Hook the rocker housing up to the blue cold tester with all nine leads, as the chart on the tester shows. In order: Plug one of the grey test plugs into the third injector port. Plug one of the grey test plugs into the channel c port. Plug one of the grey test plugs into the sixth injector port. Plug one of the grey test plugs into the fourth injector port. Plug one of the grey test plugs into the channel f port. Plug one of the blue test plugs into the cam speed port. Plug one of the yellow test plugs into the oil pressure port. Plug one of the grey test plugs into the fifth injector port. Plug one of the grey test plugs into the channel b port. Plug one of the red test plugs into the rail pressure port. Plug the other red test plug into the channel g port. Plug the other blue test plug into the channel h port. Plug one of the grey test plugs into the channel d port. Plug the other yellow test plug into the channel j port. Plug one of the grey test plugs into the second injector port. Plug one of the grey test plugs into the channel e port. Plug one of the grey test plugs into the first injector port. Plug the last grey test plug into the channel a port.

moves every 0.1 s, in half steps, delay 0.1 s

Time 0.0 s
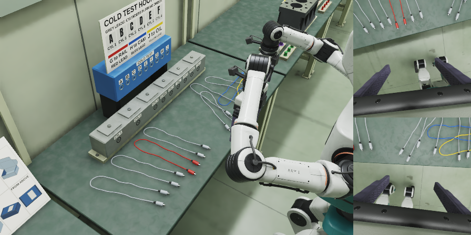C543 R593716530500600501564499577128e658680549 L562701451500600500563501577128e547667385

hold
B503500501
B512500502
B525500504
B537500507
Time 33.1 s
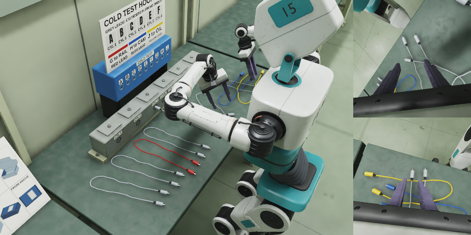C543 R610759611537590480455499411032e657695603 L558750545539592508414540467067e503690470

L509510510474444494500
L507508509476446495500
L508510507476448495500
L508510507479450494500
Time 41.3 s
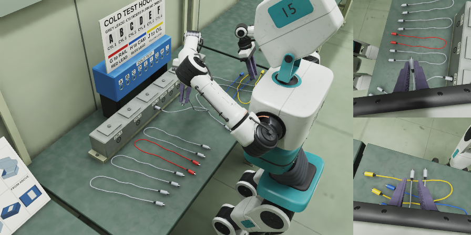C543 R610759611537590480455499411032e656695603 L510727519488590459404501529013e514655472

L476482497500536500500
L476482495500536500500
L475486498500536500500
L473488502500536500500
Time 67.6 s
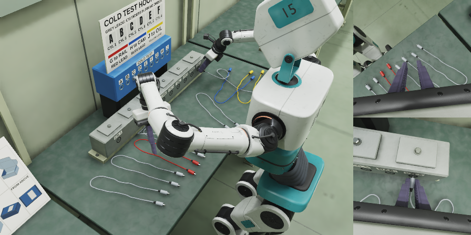C543 R538760627462589527557499582014e638693605 L487729450516593466410500456027e501660402

hold
hold
hold
hold
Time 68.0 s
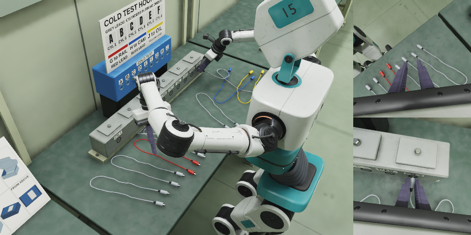C543 R538760627462589527557499582014e638693605 L487729450516593466410500456027e501660402

R491500505
R488500508
R485500509
R485500509
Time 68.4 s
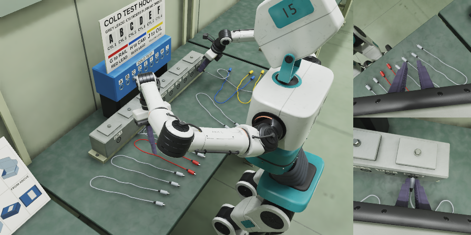C543 R537760628463589526557499582014e637693605 L487729450516593467410500456027e501660402

R488500508
R489500506
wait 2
R494500504
R497500501
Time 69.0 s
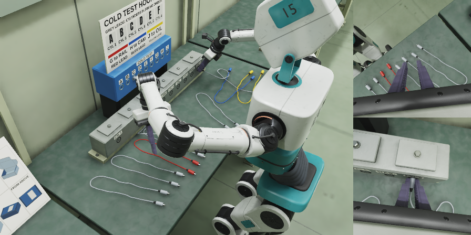C543 R537760628463589526557499582014e636693605 L487729450516593467410500456027e501660402

R500500500
R503498497
hold
hold
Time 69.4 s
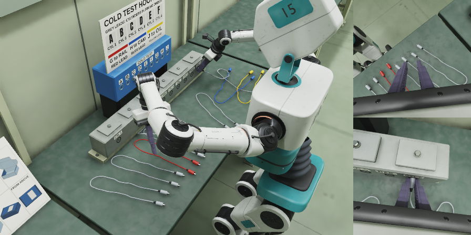C543 R537760628462588527557499582014e638693606 L487729450516593466410500456027e501660402

hold
R503498497500500500514
R503498497500500500513
hold
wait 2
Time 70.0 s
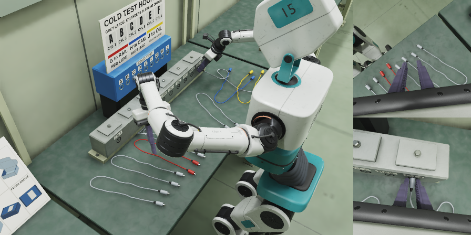C543 R537759628462588527557499582028e638693605 L487729450516593466410500456027e501660402

hold
hold
hold
R509480495
R519460486500498500500
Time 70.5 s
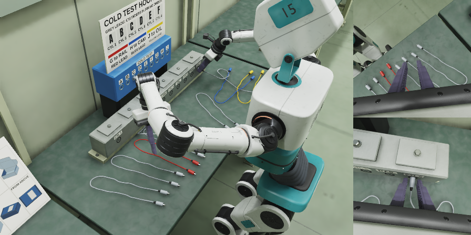C543 R537759628462588527557499582027e638693605 L487729450516593466410500456027e501660402

R525444476501490498500
R527440466499482497500e533474498 Le499500502
R522456461500474496500
R512476460500466496500
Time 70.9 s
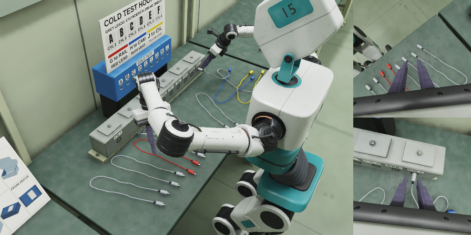C543 R542748623460588524550499586027e644689605 L487729450516593466410500456027e501660402

R506488459498464495500
R506488459498464495504
R508488460500464496500
R509488461500464496500
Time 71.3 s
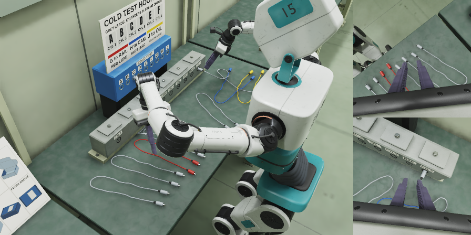C543 R544744613459590513526498597027e647688605 L487729450516593466410500456027e501660402

R508488458498464495500
R508488458498464495497
R508488460500464496500
R508490460500464496500
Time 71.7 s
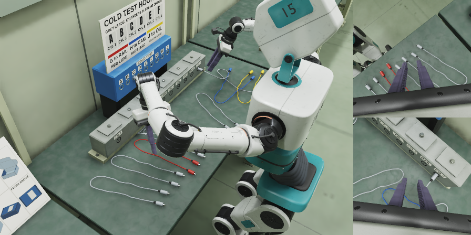C543 R546741604460591501498498600031e648687605 L487729450516593466410500456027e501660402

R508494460497464497500
R506498457497466497500
R506504457499466497500
R506510457500464500500e496498500
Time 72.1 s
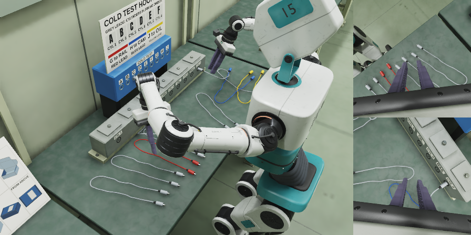C543 R548740594464593489468499595028e646687605 L487729450516593466410500456027e501660402

R508514458498464499500
R509514456497464501504
R509514456497464501500
R509514456500464500500
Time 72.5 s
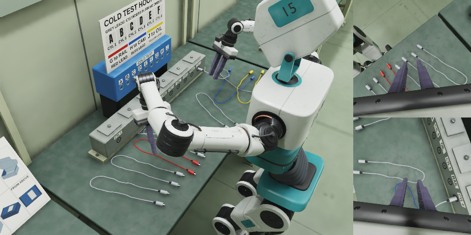C543 R549743585468592480446500584028e645688605 L487729450516593466410500456027e501660402

R508512458500464500500
R508512458498464499500
R508514458498464499500
R506514457497464501500
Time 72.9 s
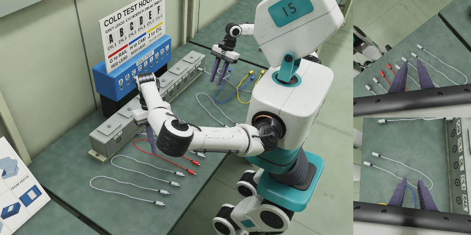C543 R551745576475592471425500566032e642689605 L487729450516593466410500456027e501660402

R508512460497464501500e478500502
R508514460498464499503
R507512462500466500500
R509514461499466502500
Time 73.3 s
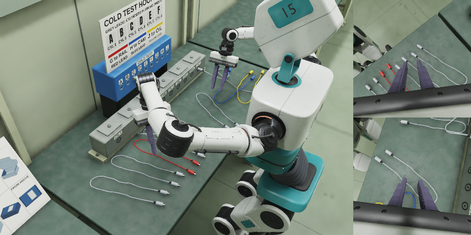C543 R553748567483592464410500543032e637690606 L487729450516593466410500456027e501660402

R509512461497464501500
R509512461498464499496
R509512461500464500500
R510514459500464500500
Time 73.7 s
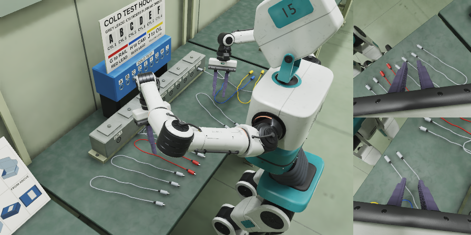C543 R555751558494591460401500517035e631692605 L487729450516593466410500456027e501660402

R510514459498464499506
R509516461497464501500
R509516463497464501500e464500494
R508514460500464500500e458500492
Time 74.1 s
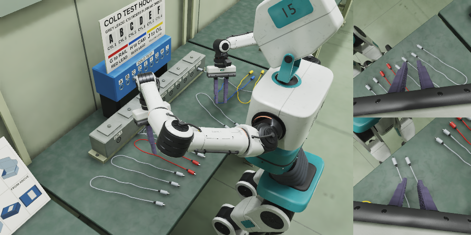C543 R557754549505591459401500489031e623694604 L487729450516593466410500456027e501660402

R507510462500466500500
R509512463497466501504
R511514463497464501500
R510514465500466500497
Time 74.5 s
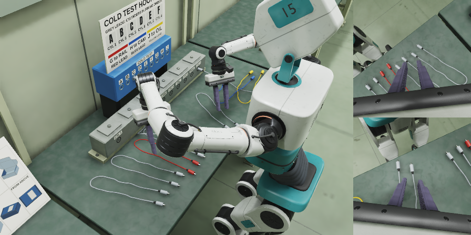C543 R559757540516591461407499462035e614695602 L487729450516593466410500456027e501660402

R507510473500474500500
R505506483500482500500
R503502493
hold
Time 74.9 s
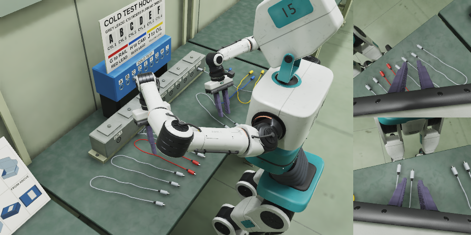C543 R561760534523591465417499444032e607697600 L487729450516593466410500456027e501660402

hold
hold
hold
R502512494500498500490
R504526489
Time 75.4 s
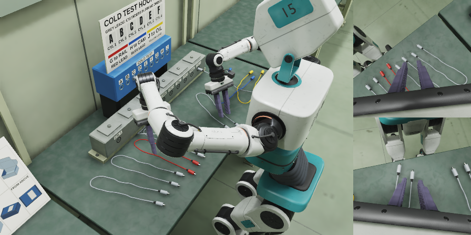C543 R561760534523591465418499443032e607697600 L487729450516593466410500456027e501660402

R509538484500496500500
R513546484500496500500e497518497
R513548484e499518497
R512544486499498502500e501520496
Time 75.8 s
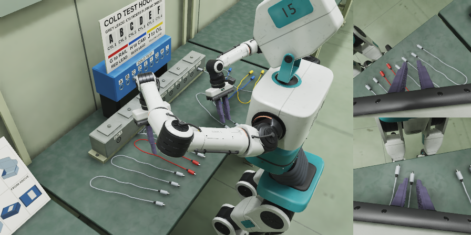C543 R563767531525591465419499441022e606701599 L487729450516593466410500456027e501660402

R509534489e501516496
R507522492500500500500
R503510497
R501502498
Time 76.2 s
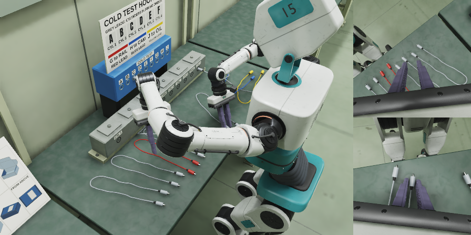C543 R565775528525591465420499440022e606704598 L487729450516593466410500456027e501660402

hold
hold
R501502498500500500478
hold
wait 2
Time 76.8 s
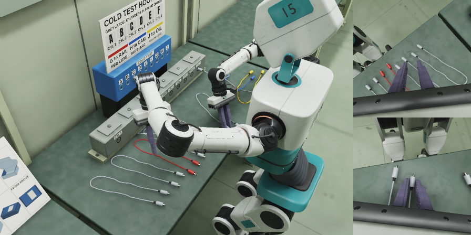C543 R565775528524591466420499440014e606704598 L487729450516593466410500456027e501660402

R500502500
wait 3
R497478503500506500500
R491454507500512500500
R484442513502522501500
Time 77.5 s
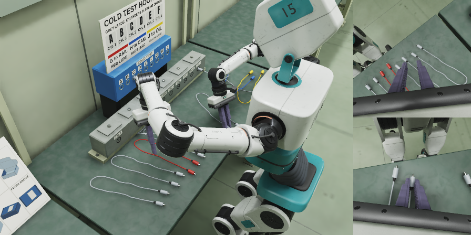C543 R564772528523591465418499443014e607702599 L487729450516593466410500456027e501660402

R479446515502532501500
R477460514500536500500
R478474513498536499500
R479482515500536500500
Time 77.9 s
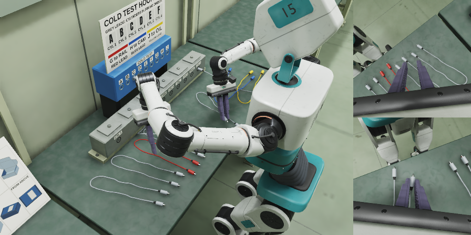C543 R560762531515591462408499461014e611698601 L487729450516593466410500456027e501660402

R480484518500536500500e526484510
R481484516500536500500
R479484515500536500500
R477484514500536500500
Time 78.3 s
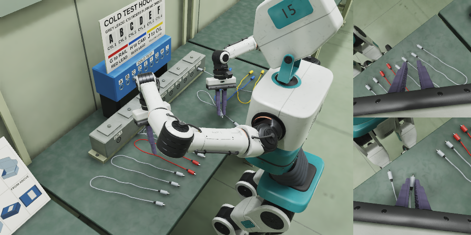C543 R556759535504591459401499488014e616696603 L487729450516593466410500456027e501661402

R477484514500534500500
R478484517500534500500
R478484517500536500500
R478484517500536500500
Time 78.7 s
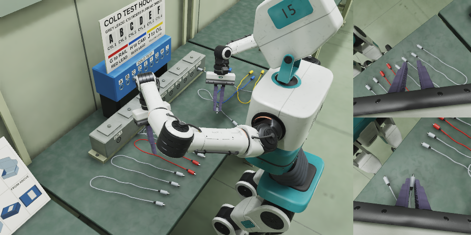C543 R551755538493591459401499515014e620694604 L487729450516593466410500456027e501660402

R477484519500536500500
R477484519502536501500
R479484520502536501500
R480488518499536502500e512484503
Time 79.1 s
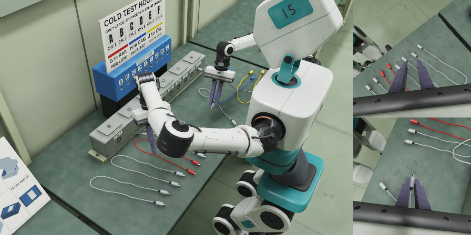C543 R546751542482591463409499542014e623692604 L487729450516593466410500456027e501660402

R480492513499536502500
R480496513500536500500
R480500511500536500500
R478504511500536500500
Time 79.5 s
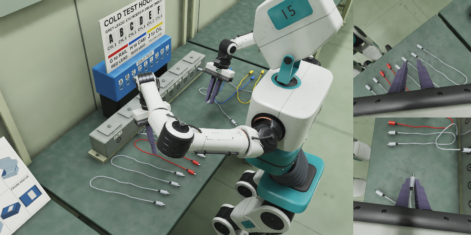C543 R541749546472591469424499565014e624690605 L487729450516593466410500456027e501661402

R478504513500536500500
R478504511500536500500
R478502511500536500500
R480502511500536500500
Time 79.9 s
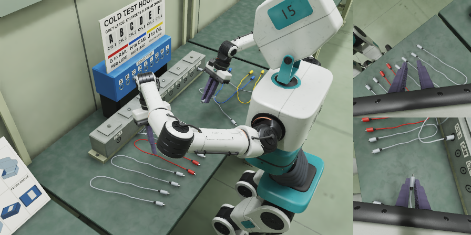C543 R536750549465591478445499584014e623690604 L487729450516593466410500456027e501661402

R482502512500536500500
R482502512500536500500
R481502514500536500500
R481502514500536500500
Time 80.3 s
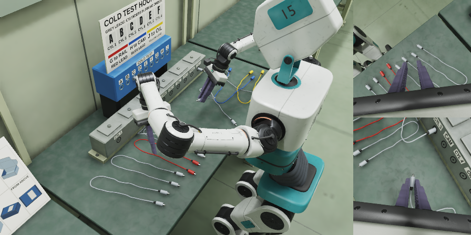C543 R532751552460591490474499597014e618689604 L487729450516593466410500456027e501661402

R482502512500536500500
R482502512502536501500
R482502512502536501500
R480504511500536500500e466492488
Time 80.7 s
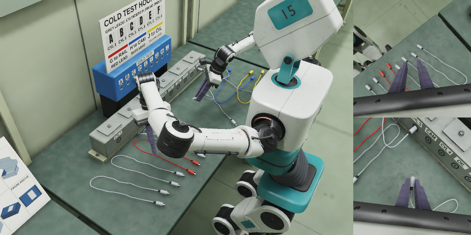C543 R528751554459591500498499600014e614689602 L487729450516593466410500456027e501661402

R478506513500536500500
R473508519500536500500
R467514523500536500500
R459516527500536500500
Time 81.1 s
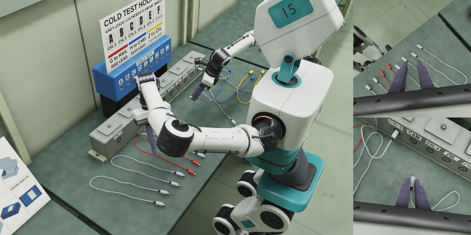C543 R523752558460591512526499597014e606689600 L487729450516593466410500456027e501660402

R451520530500536500500
R442522537500532500500
R438522542501526503500
R449518535501516503500e473504482
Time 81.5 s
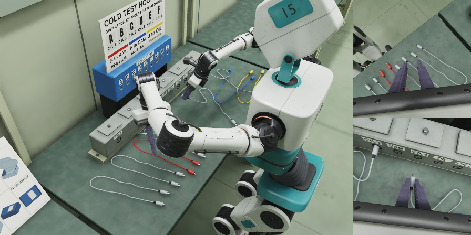C543 R512757565466591521550499586014e596691595 L487729450516593466410500456027e501660402

R467512523
R482504512
hold
hold
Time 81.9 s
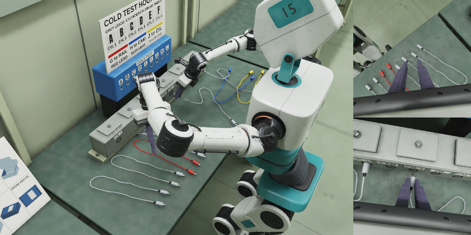C543 R505760570467591524557499582014e592692592 L487729450516593466410500456027e501660402

hold
R495498502
R491498505499500497500
R491500505
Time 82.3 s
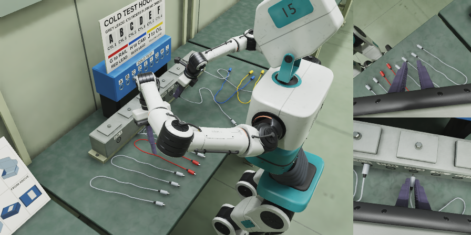C543 R504760571466591524556499583014e592692592 L487729450516593466410500456027e501660402

R493500506
R496498505
R496498505
R496500505
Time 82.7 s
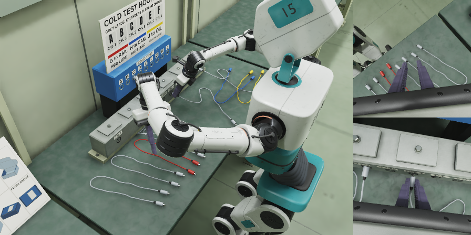C543 R502759572467592523556499583014e591692591 L487729450516593466410500456027e501660402

R494500504
R493500506
R493500506
hold
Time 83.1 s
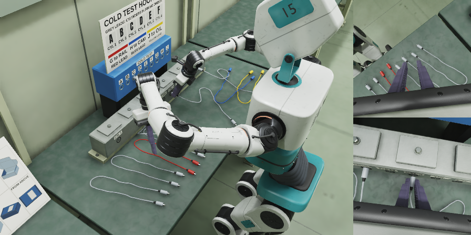C543 R502759572468592523556499583014e590692591 L487729450516593466410500456027e501660402

hold
R493500506
R490500509
R488500508
R487500510
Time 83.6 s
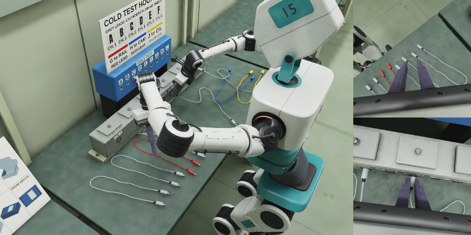C543 R501759572468592523556499583014e590692590 L487729450516593467410500456027e501660402

R487500510
R488500508
hold
hold
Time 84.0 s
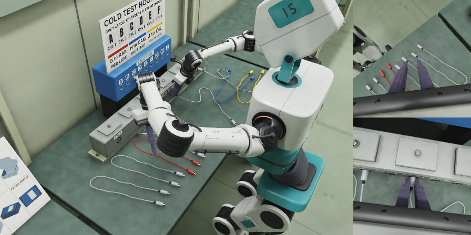C543 R501759573468592523556499583014e589692590 L487729450516593466410500456027e501660402

R494500504
R499500502
R503500499
R506500496
hold
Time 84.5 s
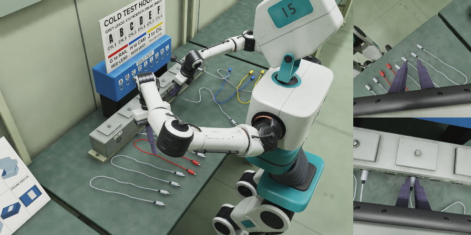C543 R501759573467591524556499583014e590692591 L487729450516593466410500456027e501660402

hold
R506500496498500499514
hold
hold
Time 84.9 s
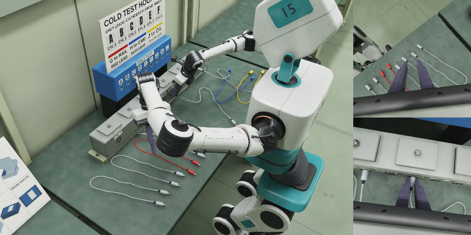C543 R501760573466591524556499583014e590693591 L487729450516593466410500456027e501660402

hold
hold
hold
hold
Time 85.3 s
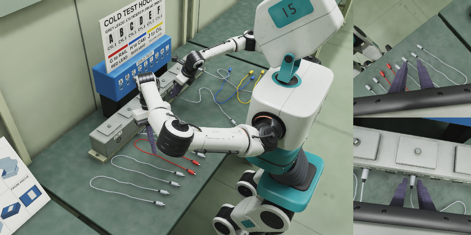C543 R501759572467591523556500583028e591693591 L487729450516593466410500456027e501660402

hold
hold
R507480494
R516456487
R529442482500492500500
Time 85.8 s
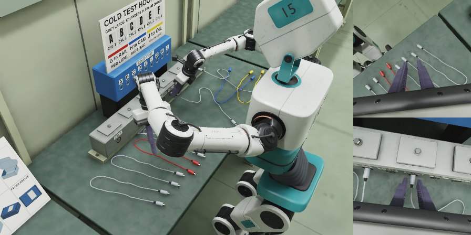C543 R502756571467591523556499583028e591692591 L487729450516593466410500456027e501660402

R539442479501482498500e529468518 Le500500500
R538460481501472498500e535476521
R535482484500466500500e540490523
R533494487500464500500
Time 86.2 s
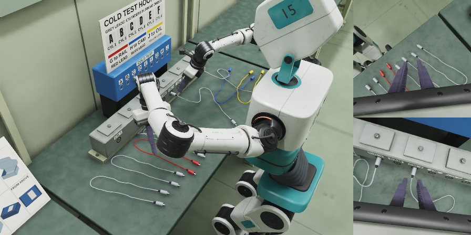C543 R510746567464591518542499591028e597686595 L487729450516593467410500456027e501661402

R531492487500464500500
R532494485498464499500
R530494484498466499500
R531494487500466500500
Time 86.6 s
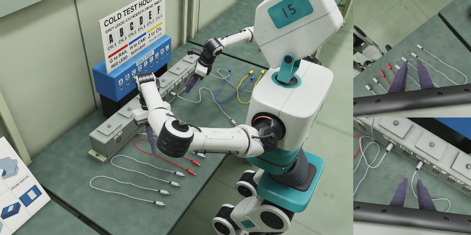C543 R517745564460591507516499599028e606686600 L487729450516593466410500456027e501660402

R533494487500464500500
R533494487501464498500
R533494487501466498500
R531494487500466500500
